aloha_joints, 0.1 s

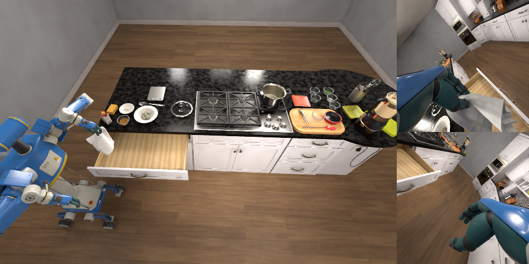R joints 54 98 -20 120 -89 84 -136, 482 -319 1176, 0 0 -100, 100 -1 0, 50, tips 15 14 124, 21 79 125, 4 79 125. L joints 94 69 -42 119 78 -101 67, 501 141 1257, 18 0 -98, -98 0 -18, 5, tips 7 -33 125, 21 -50 125, 4 -55 126. Torso joints 579. Base. Camera 1249 -653 2349, -3 61 -79, 100 4 -1
[1.632, 1.208, -0.729, 2.085, 1.368, -1.763, 1.178, 0.05, 0.007, -0.033, 0.125, 0.021, -0.050, 0.125, 0.004, -0.055, 0.126, 0.939, 1.711, -0.341, 2.102, -1.546, 1.466, -2.382, 0.52, 0.015, 0.014, 0.124, 0.021, 0.079, 0.125, 0.004, 0.079, 0.125, 0.579, 0.000, 0.000, 0.000]

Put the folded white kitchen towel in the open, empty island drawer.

[1.633, 1.207, -0.729, 2.084, 1.368, -1.765, 1.179, 0.00, 0.016, -0.049, 0.121, 0.020, -0.043, 0.122, 0.005, -0.049, 0.124, 0.938, 1.712, -0.341, 2.101, -1.545, 1.466, -2.382, 0.52, 0.015, 0.015, 0.124, 0.021, 0.079, 0.125, 0.004, 0.079, 0.125, 0.579, 0.000, 0.000, 0.000]
